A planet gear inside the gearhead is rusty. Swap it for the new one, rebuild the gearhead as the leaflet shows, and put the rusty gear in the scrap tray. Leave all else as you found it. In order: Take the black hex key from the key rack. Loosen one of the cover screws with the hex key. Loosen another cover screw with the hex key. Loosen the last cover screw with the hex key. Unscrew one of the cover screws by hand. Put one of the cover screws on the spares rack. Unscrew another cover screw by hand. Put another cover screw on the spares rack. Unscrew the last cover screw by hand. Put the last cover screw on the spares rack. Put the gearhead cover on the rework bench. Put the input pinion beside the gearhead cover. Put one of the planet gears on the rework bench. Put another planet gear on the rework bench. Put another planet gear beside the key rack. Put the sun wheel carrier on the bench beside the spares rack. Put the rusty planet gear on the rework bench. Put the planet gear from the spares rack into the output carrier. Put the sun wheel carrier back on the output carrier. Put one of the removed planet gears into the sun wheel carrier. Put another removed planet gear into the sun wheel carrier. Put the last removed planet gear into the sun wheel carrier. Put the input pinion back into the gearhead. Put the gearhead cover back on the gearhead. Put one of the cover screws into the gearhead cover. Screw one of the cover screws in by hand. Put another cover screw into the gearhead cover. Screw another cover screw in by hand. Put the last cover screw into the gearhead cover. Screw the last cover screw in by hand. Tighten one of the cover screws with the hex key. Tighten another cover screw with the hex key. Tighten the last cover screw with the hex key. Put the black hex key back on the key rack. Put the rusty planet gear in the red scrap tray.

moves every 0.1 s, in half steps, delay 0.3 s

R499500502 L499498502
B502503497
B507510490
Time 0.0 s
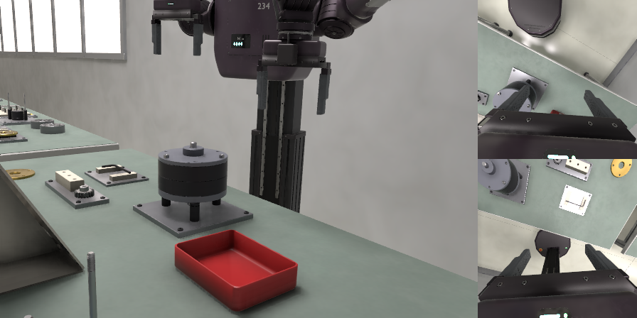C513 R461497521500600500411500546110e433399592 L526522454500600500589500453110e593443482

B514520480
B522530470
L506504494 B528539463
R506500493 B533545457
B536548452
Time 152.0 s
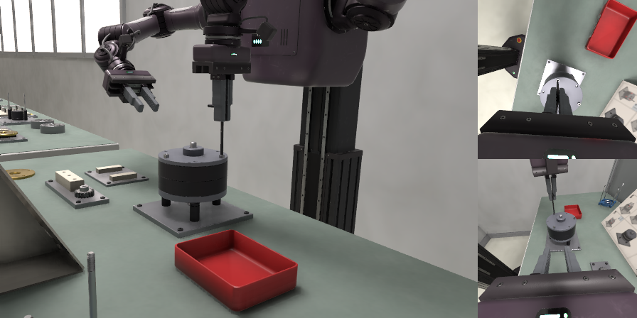C513 R451527487557547433424500435028e437469605 L493526441502600500442501418005e553441402

L504504502502484499500
L506502501503484500500
L506502501503484500500
L504504502502484499500
L505504503500488500500
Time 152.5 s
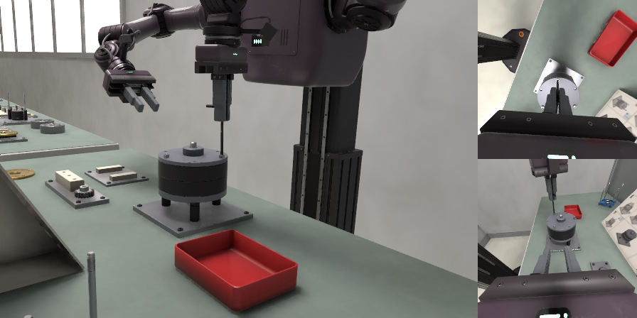C513 R451527487557547433424500435028e437469605 L493526441502600500455501411005e553441402

L505504503500494500500
hold
hold
L503498500500500500500
L504494499501500502500
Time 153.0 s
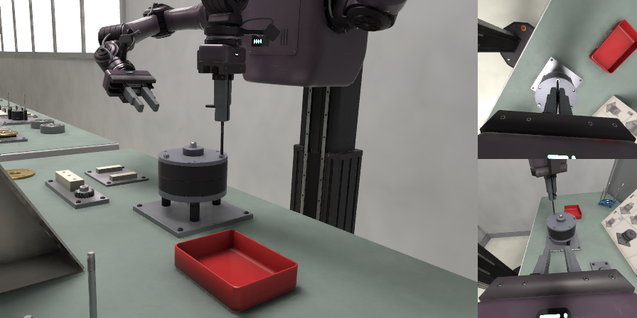C513 R451527487557547433424500435028e437469605 L493526441501600500466500406005e553442402

L503492500e507492502
L503490500
L504492502500500503500
hold
L502498499500500500500
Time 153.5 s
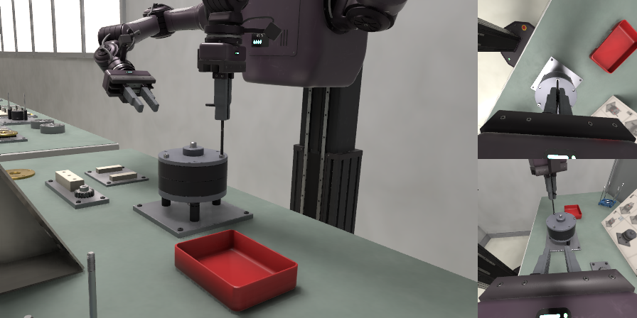C513 R451527487557547433424500435028e437470605 L493525441500600500466500406005e554441402

hold
L503500500500520500500e499478508
L504500502500554500500e502446522
L503498500500578500500e502444524
L503498500500584500500
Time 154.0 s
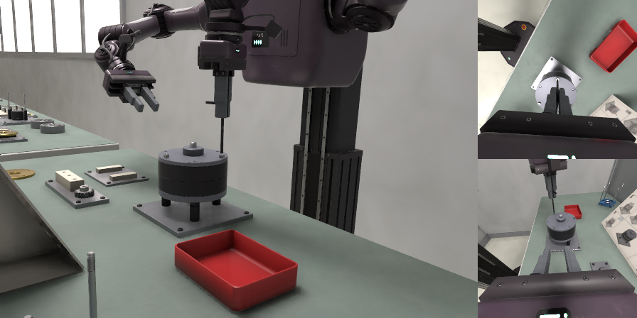C513 R451527487557547433424500435028e437470605 L493524441500600500464500407005e555441402

L503500500500584500500e499484508
L504500499500586500500
L504498499500586500500
L504498499501586502500
L503500500501586502500
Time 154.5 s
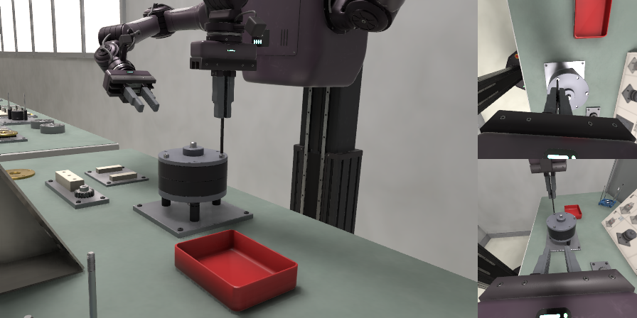C513 R451527487557547433424500435028e437470605 L493524441500600500415500448005e555430407

L504500502498586501500
L503498500498586501500
L502498499500584500500
L502498499500584500500e495486509
L503500500500586500500
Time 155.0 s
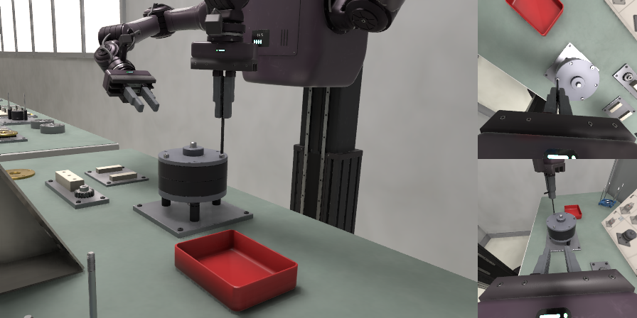C513 R451527487557547433424500435028e437470605 L494524441500600500406500535005e555429408

L503500500500586500500
L503498500500584500500
L503498500500566500500e499488508
L503500500500532500500
hold
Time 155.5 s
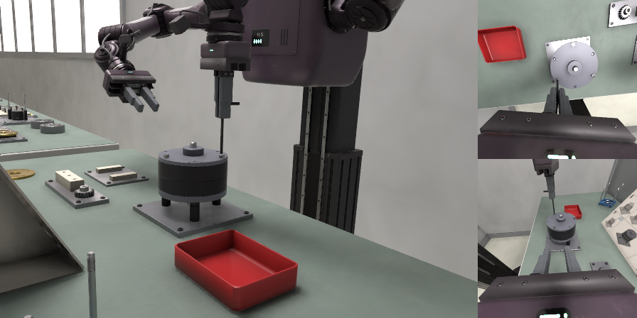C513 R451527487557547433424500435028e437469605 L494524441501600500461501592005e555426410

hold
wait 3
L503502500
L503504500
L503504500
L504504499
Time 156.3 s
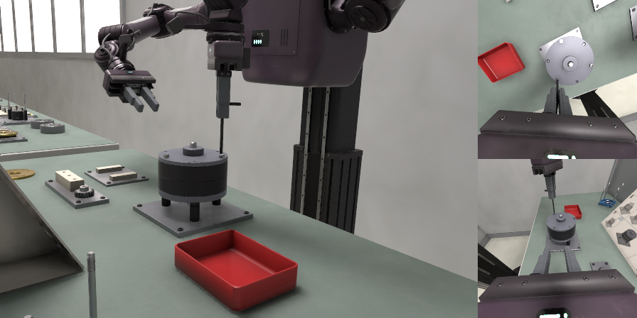C513 R451527487557547433424500435028e437469605 L494524441501600500482501598005e555424411

hold
hold
hold
hold
L503502500
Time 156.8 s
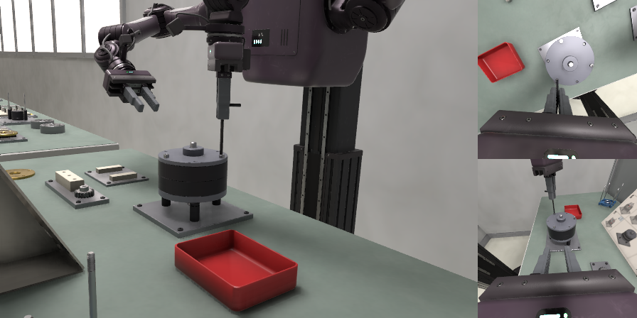C513 R451527487557547433424500435028e437469605 L494525441500600500482501598005e555424411

hold
hold
L504504499
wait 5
L503498500
L503494500
L503492500
L503492500
L503494500
hold
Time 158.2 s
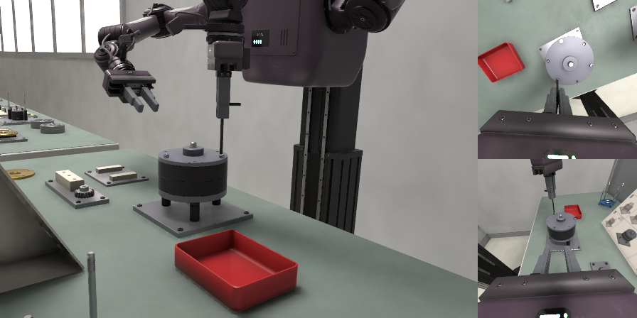C513 R451527487557547433424500435028e437470605 L494524441501600500482501598005e555424411

hold
hold
L504498499500518500500
L504498499500550500500
L503498500500570500500
L503500500501576502500e499488508
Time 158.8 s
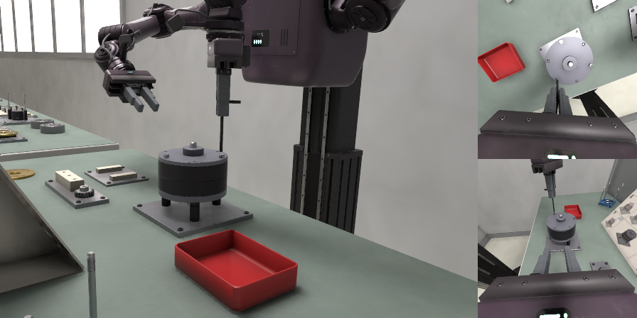C513 R451527487557547433424500435028e437469605 L493524441501600500482501598005e555424411

L503500500501560502500
L503498500500528500500
hold
hold
hold
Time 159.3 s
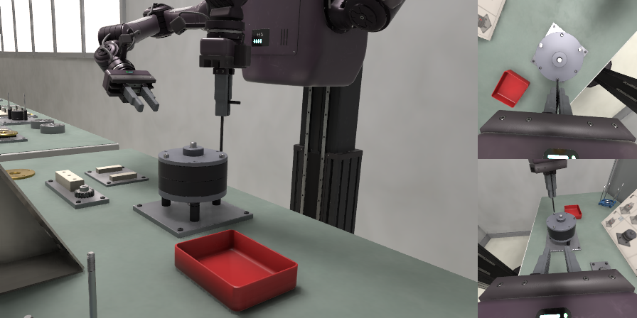C513 R451527487557547433424500435028e437469605 L494523441500600500538500593005e556421412

hold
hold
hold
hold
hold
L504500499
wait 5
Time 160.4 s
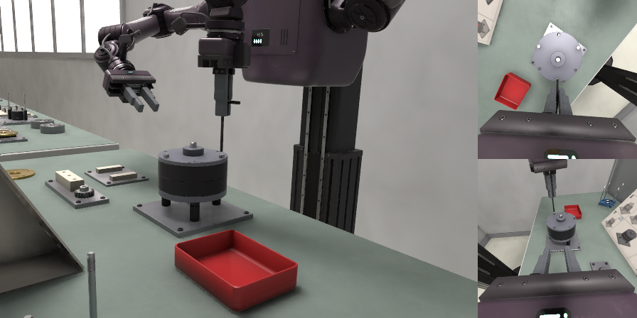C513 R451527487557547433424500435028e437469605 L494524441500600500540500592005e556421412

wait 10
L503500500
L503502500
L503504500
L503504500
L503504500
L503504500
hold
L503502500
L503504500
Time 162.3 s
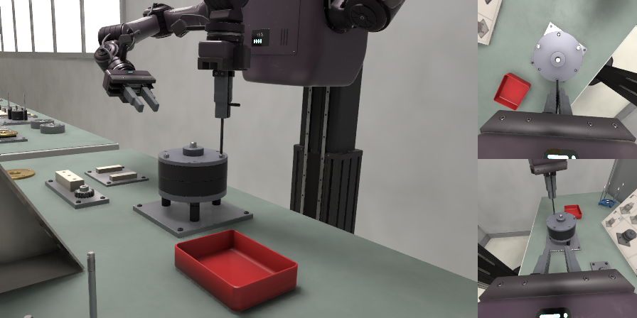C513 R451527487557547433424500435028e437469605 L494525441500600500540500592005e555422412

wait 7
L503502500
hold
hold
hold
L503504500
hold
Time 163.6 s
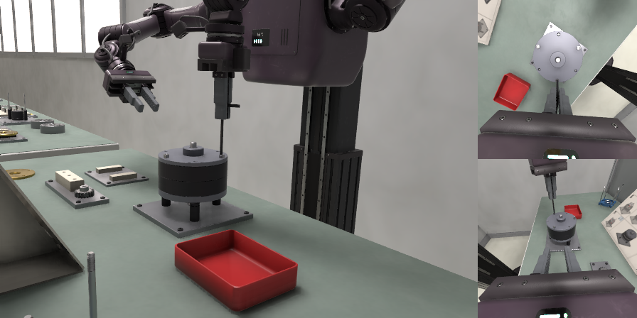C513 R451527487557547433424500435028e437469605 L494525441501600499540500592005e554422412

hold
L502498499
L504494499500500503500
L504492499
L507492502498500504500
L505494503
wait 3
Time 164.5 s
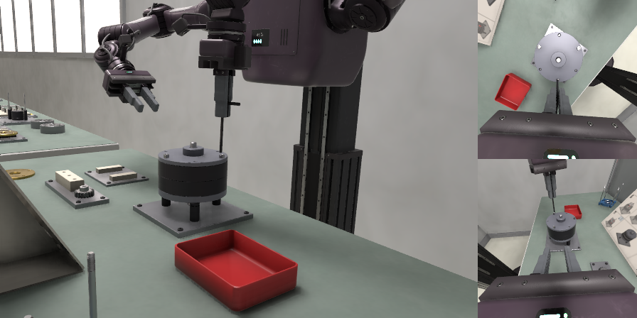C513 R451527487557547433424500435028e437469605 L494524440499600499540501592005e556422412

hold
hold
hold
hold
hold
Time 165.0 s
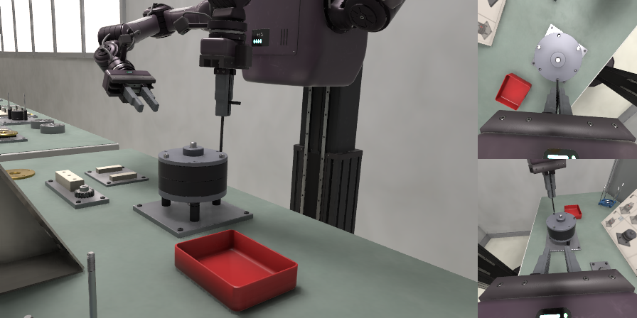C513 R451527487557547433424500435028e437469605 L494524441498600499540502592005e556421412

hold
hold
hold
L502498499
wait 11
L502500499
hold
hold
L503498500
